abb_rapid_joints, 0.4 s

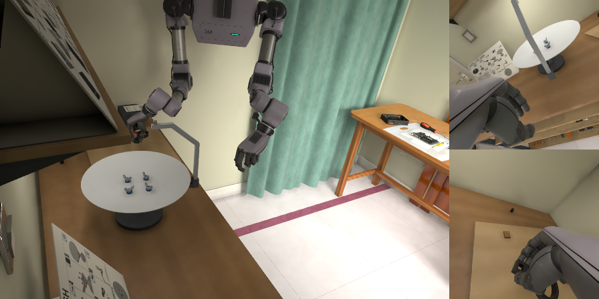R joints 1 -7 94 -42 -98 97, 384 -327 119, 4 4 -100, -18 -98 -5, 17, tips 15 30 124, 22 63 125, 5 63 125, -12 41 58, -27 39 53. L joints 37 -7 67 19 -77 -43, 648 139 204, 0 0 -100, -70 72 0, 23, tips 15 -28 124, 22 -66 125, 5 -65 125, -11 -40 66, -27 -38 60. Torso joints 630. Base. Camera 1672 52 857, -87 1 -50, -4 100 9
T_ROB_R: MoveAbsJ [0.5,-7.4,93.5,-41.8,-97.6,97.2], vmax, fine, tool0;
T_ROB_R: g_MoveTo 17.5;
T_ROB_R: Set_thumb [14.7,30.3,124.2];
T_ROB_R: Set_index [21.8,62.6,125.4];
T_ROB_R: Set_middle [5.0,63.0,125.3];
T_ROB_R: Set_ring [-11.6,41.3,57.7];
T_ROB_R: Set_little [-27.4,38.5,52.7];
T_ROB_L: MoveAbsJ [36.9,-6.5,67.4,19.5,-76.6,-43.0], vmax, fine, tool0;
T_ROB_L: g_MoveTo 23.0;
T_ROB_L: Set_thumb [15.2,-27.9,123.8];
T_ROB_L: Set_index [22.2,-66.2,125.1];
T_ROB_L: Set_middle [5.0,-65.5,125.2];
T_ROB_L: Set_ring [-11.3,-39.9,65.9];
T_ROB_L: Set_little [-27.0,-37.6,59.6];
Set_torso [630.1];
Set_base [0.0,0.0,0.0];

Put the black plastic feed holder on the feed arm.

T_ROB_R: MoveAbsJ [10.2,-7.5,98.5,-37.9,-96.3,67.1], vmax, fine, tool0;
T_ROB_R: g_MoveTo 2.5;
T_ROB_R: Set_thumb [20.0,68.5,105.1];
T_ROB_R: Set_index [19.8,41.1,116.5];
T_ROB_R: Set_middle [5.0,43.0,115.3];
T_ROB_R: Set_ring [-11.5,42.0,56.2];
T_ROB_R: Set_little [-27.3,39.4,51.3];
T_ROB_L: Set_thumb [15.2,-28.0,124.2];
T_ROB_L: Set_index [22.2,-66.0,125.1];
T_ROB_L: Set_middle [5.0,-65.4,125.2];
T_ROB_L: Set_ring [-11.5,-39.8,65.7];
T_ROB_L: Set_little [-27.1,-37.8,60.0];
